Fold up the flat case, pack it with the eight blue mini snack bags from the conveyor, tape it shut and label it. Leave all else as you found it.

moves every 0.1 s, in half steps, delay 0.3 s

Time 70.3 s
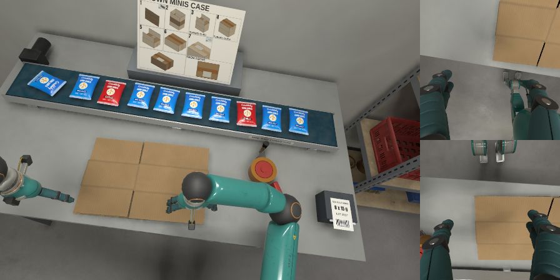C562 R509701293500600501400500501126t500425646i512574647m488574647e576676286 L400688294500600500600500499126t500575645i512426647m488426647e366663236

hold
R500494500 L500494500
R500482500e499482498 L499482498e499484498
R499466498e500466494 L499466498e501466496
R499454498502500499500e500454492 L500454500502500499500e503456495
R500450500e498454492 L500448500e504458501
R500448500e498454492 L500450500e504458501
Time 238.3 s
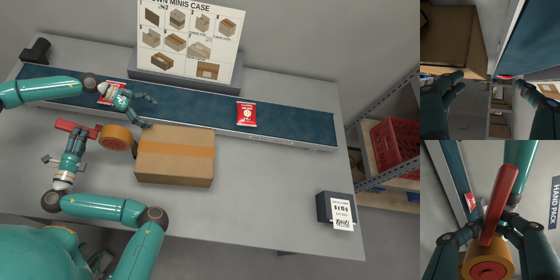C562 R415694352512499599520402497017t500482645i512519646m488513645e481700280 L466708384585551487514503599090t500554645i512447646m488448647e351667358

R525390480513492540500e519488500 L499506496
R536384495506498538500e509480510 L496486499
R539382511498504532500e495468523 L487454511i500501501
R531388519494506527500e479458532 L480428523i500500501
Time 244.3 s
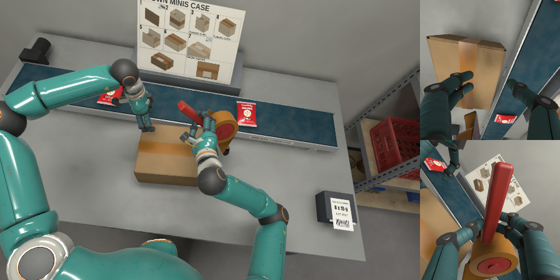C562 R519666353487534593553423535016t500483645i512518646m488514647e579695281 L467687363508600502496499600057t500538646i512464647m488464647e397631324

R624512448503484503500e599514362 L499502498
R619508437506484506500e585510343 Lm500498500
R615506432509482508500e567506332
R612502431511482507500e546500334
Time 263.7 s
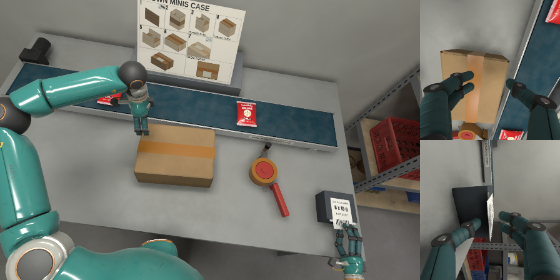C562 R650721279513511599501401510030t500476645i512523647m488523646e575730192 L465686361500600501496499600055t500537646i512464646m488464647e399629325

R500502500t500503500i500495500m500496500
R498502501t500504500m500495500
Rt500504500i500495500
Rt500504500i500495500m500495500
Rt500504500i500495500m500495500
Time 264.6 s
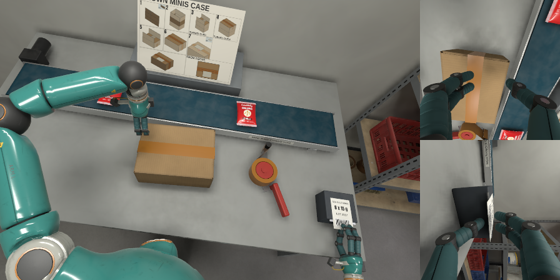C562 R650722279513511599501401511015t500483645i512514647m488515646e575730192 L465686361500600501496499600055t500537645i512464646m488464647e399629325

Rt500504500i500494499m500495500
Rt500504500i500495499m500495500
Rt500504500i500496500m500495500
Rt500504500i500500501m500496500
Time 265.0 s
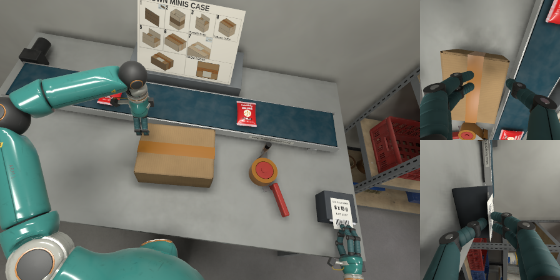C562 R650722279513511599501401511004t500487645i512508647m488509647e575730192 L465686361500600501496499600055t500537645i512464646m488464647e399629325

Rt500504500
Rt500505500i500500499m500500499
Rt500503498i500495498m500495498
Rt500506496i500491496m500491496
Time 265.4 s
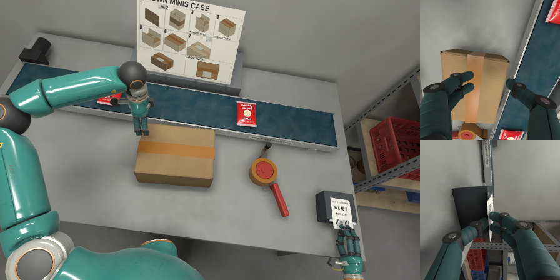C562 R650722279513511599501401511000t500490646i512507648m488506647e575730192 L465686361500600501496499600055t500537645i512464646m488464647e399629325

Rt500509495i500488495m500488495
R499498498i500490496m500491496
R498488486i500492496
R497472470
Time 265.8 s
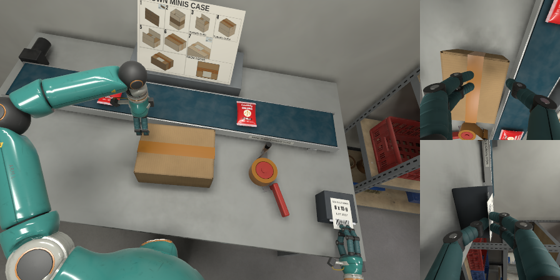C562 R650721279513511599501401511000t500491645i512505647m488505647e575730192 L465686361500600501496499600055t500537646i512464646m488464647e399629325

R494450454494498500500t500511495i500493497
R487434458490496501500
R460434487489488499500
R431444520491478499500i500492497
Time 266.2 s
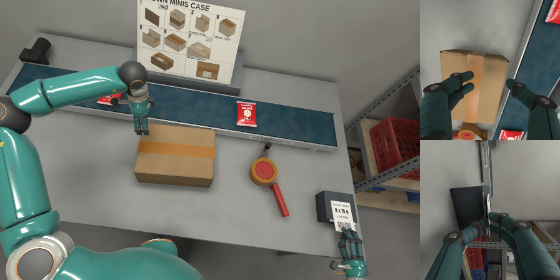C562 R649715274512513598501401512000t500491645i512504646m488504646e575728187 L465686361500600500496500600055t500537645i512464646m488464647e399629325

R409454545493470498500
R399464559494466495500
R397468566496464495500
R398470568497464497500e529498533
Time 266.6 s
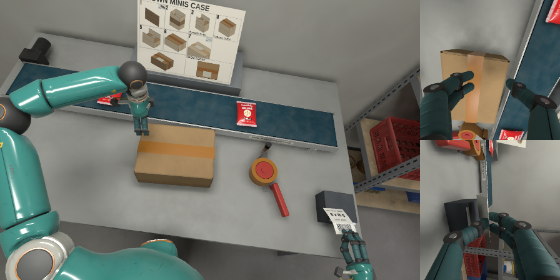C562 R635703276498520598498402520000t500491645i512504647m488504646e579723181 L465686361500600501496499600055t500537646i512464646m488464647e399629325

R396470568497464497500e536496541
R394472569494464495500e542492546
R395472567494464495500e545488555
R395472567494464495500
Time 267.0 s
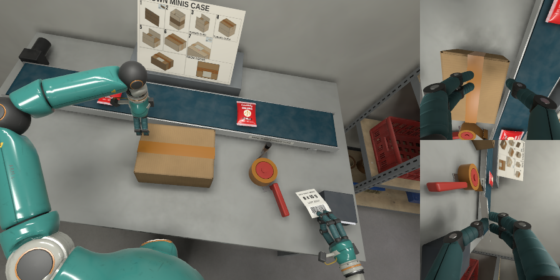C562 R615697289477523595491403521000t500491645i512504647m488504646e584722185 L465686361500600501496499600055t500537645i512464646m488464647e399629325

R394476569497464497500
R396478568497464497500
R394478569494464495500
R394480569494464495500
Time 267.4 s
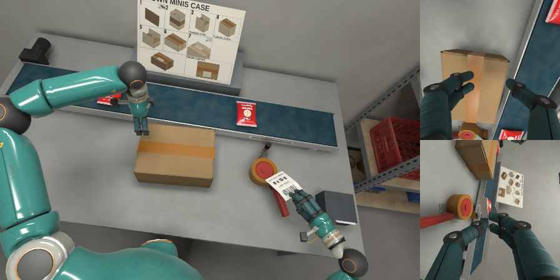C562 R588691306451528582481404521000t500491645i512504647m488504646e595719201 L465686361500600501496499600055t500537646i512464646m488464647e399630325

R394484571495464497500e516480617
R394486571495466497500e501480621
R393486572496466495500e492476626
R394488569496464495500
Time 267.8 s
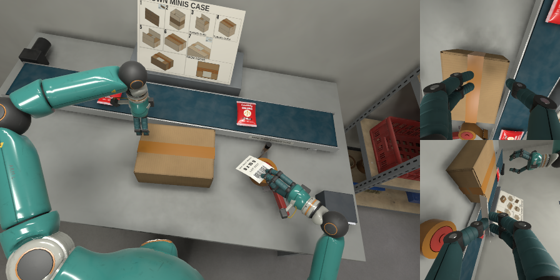C562 R564687320431532565473406518000t500491645i512504647m488504646e602714223 L465686361500600501496499600055t500537645i512464646m488464647e399630325

R393492572495464497500
R391492572495464497500
R391492572496466495500
R391492572496466495500
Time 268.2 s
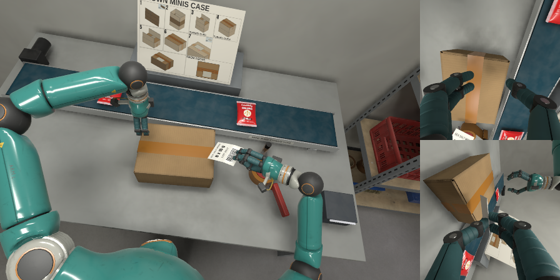C562 R541685336418537543466407513000t500491645i512504647m488504646e598708251 L465686361500600501496499600055t500537646i512464646m488464647e399630325

R396494568496466495500
R399494565497468497500
R422494552497476497500
R448496533497484497500
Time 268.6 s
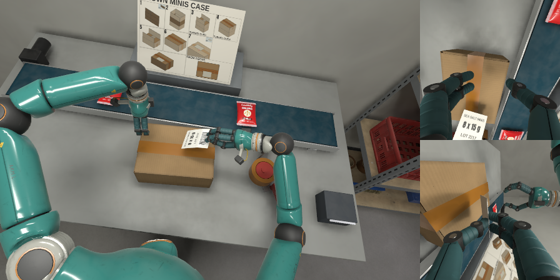C562 R517683351410541518460409506000t500491645i512504647m488504646e583698277 L465686361500600501496499600055t500537645i512464646m488464647e399630325

R476498516t500511495i500493497m500494498
R494500506
hold
hold
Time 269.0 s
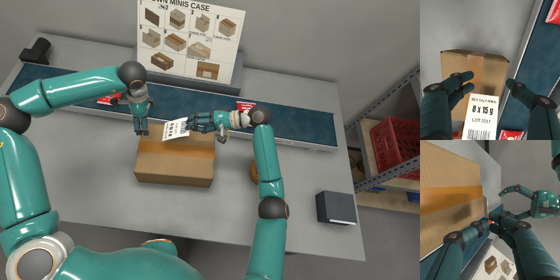C562 R504682358410542505458409503000t500491645i512504647m488504646e572689288 L465686361500600501496499600055t500537645i512464646m488464647e399630325

R498526501 L518514498t500496500i500504500m500504500
R494552500 L541530496t500488500i500512500m500512500
R496562499499500496500 L561546495t500488500m500512500
R502558499499500490500m500492497 L572554496t500488500i500512500m500512500
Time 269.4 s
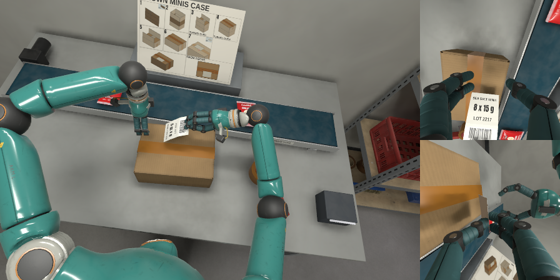C562 R504684358410543505457410503000t500491645i512504647m488505647e571690288 L466687361500600501497499600054t500536646i512464646m488465647e400630325

R506546500500500481500 L570558495t500495499i500503499m500503499
R510536499499500477500 L561556495t500485495i500511497m500511497
R510524499499500475500 L543544497499502498500t500497499i500502499m500503499
R508518500499500477500 L521536500t500489497i500508498m500509498
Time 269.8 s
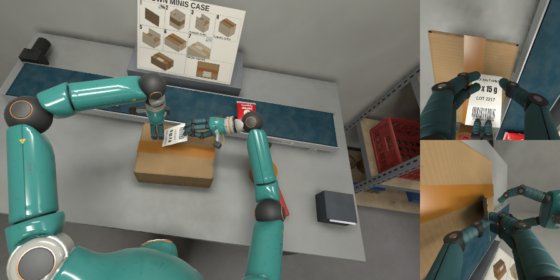C562 R504696358412547505453412503000t500491645i512504647m488504647e570693287 L479697360500600500497500600029t500523646i512477646m488477647e409633329

R503508501 L508530500t500505503i500498502m500498502
R500504500 L502526499i500498502
R500502500499500498500 L500516500
Lm500496502
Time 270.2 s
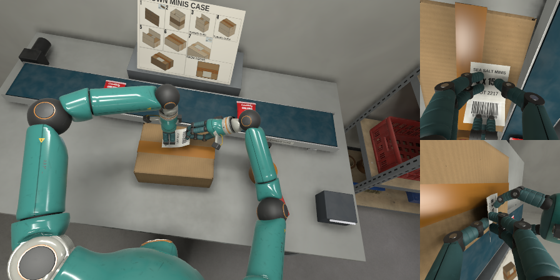C562 R506701358421561505439421503000t500491645i512504647m488504647e572690288 L487707359500600500497500600013t500514643i512483645m488484645e417639332

L498508501t500502500m500495502
hold
Lm500494502
Lt500502500m500493503
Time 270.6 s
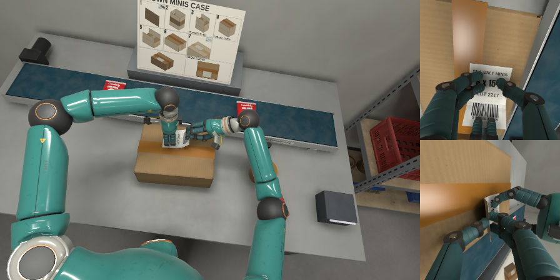C562 R506702358422562505438422504000t500491645i512504647m488504647e571690288 L487708359501600500497500600021t500520645i512480647m488483645e417640332

Rt500510495i500494497m500493497
Rt500505498i500497499m500497499 L498510501m500492503
Rt500499500i500501500m500501500 L498512501t500499500
Rt500498500i500502500m500502500 Lt500499500m500491503
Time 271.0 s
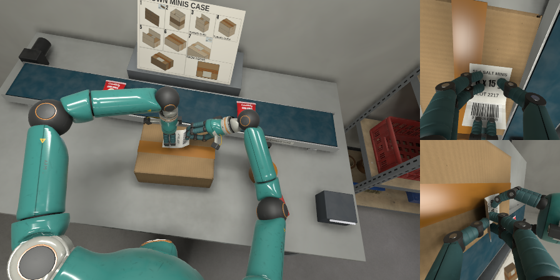C562 R506702358422562505438421504000t500491645i512504647m488504647e571690288 L487708360501600500497500600023t500522645i512480647m488483645e417640332

Rt500497500i500503500m500503500 L497512499m500491504
Rt500497500i500504500m500504500 Lm500491504
Rt500492499i500511500m500511500 Li500501500m500490504
R500498500t500486499i500515500m500515500
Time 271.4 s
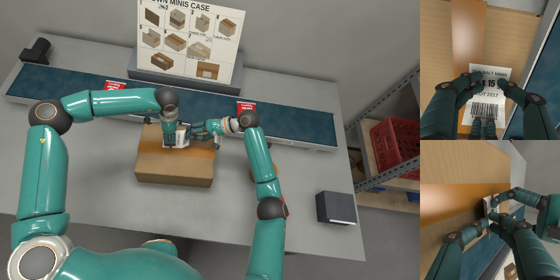C562 R506702358422562505438421504000t500489646i512505647m488506647e571690288 L487708360501600500497500600023t500521645i512480647m488482645e417640332

Rt500486498 Lm500489503
R504498501t500490498 Lm500489503
R511498501 Lm500489503
R517496501 Lm500489503
